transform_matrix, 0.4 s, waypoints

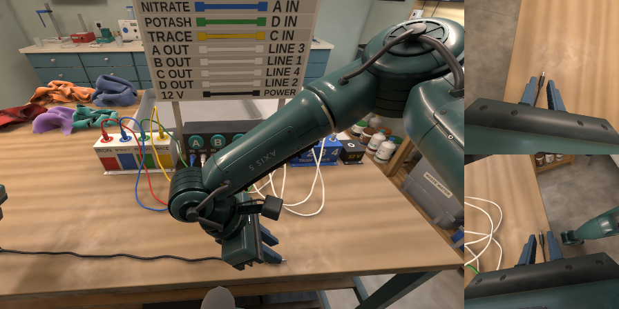R 301 -92 917, -3 -64 -77, -100 5 0, 22. L 358 497 916, 2 50 -87, 100 -5 0, 22. Base. Camera 115 -5 1300, 78 -4 -62, -6 -100 0
right matrix: -0.036 -0.999 -0.030 0.301 -0.766 0.047 -0.641 -0.092 0.642 0.000 -0.767 0.917; gripper: 0.022
left matrix: 0.042 0.999 0.023 0.358 0.867 -0.048 0.495 0.497 0.496 -0.001 -0.868 0.916; gripper: 0.022
base: 0.000 0.000 0.000

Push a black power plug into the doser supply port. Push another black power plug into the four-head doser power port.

right matrix: -0.036 -0.999 -0.030 0.303 -0.766 0.047 -0.641 -0.092 0.642 0.000 -0.767 0.911
left matrix: 0.050 0.998 0.027 0.358 0.865 -0.057 0.499 0.498 0.499 -0.002 -0.866 0.910
